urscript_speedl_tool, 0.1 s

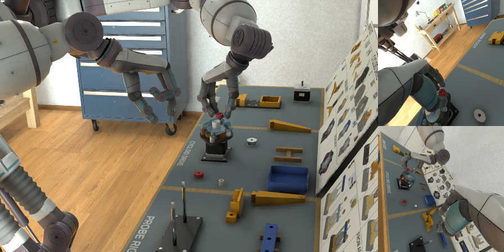R -78 437 1178, 29 95 -14, 86 -19 48, 10, tips 21 36 153, 24 79 155, 9 55 93. L 70 576 1546, -1 100 -2, 80 -1 -60, 27, tips 21 -34 153, 34 -82 154, 9 -81 154. Base. Camera 691, -1 37 93, 100 4 0

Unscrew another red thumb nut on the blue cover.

speedl(in_tool([0.000, 0.000, 0.000, 0.00, 0.00, 0.00]), a=5) # right
rq_move(232) # right
set_thumb([0.000, 0.000, 0.000]) # right
set_index([0.000, 0.000, 0.000]) # right
set_middle([0.000, 0.000, 0.000]) # right
speedl(in_tool([-0.001, -0.002, 0.013, -0.01, 0.01, 0.61]), a=5) # left
rq_move(208) # left
set_thumb([-0.004, -0.028, 0.000]) # left
set_index([0.000, 0.022, 0.000]) # left
set_middle([0.000, 0.025, 0.000]) # left
set_base([0.000, 0.000, 0.00])
